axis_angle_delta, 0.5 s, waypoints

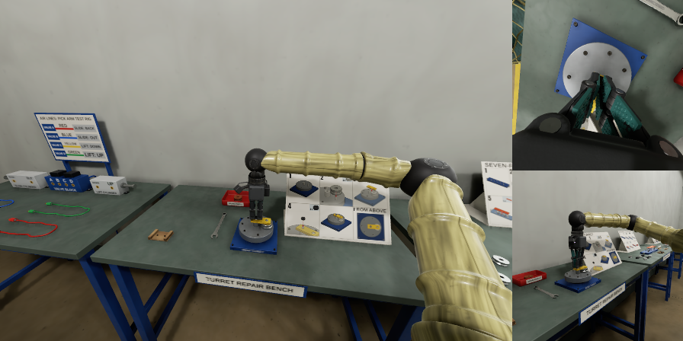R 685 -212 110, 2 1 -100, 94 -34 1, 6. Base. Camera 138 -30 533, 88 -29 -37, -32 -95 0

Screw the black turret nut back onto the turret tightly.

position: -0.1 0.6 -0.4; rotation: 0.05 0.10 -0.99 5.3; gripper: 0.0
base: 0.0 0.0 -0.1
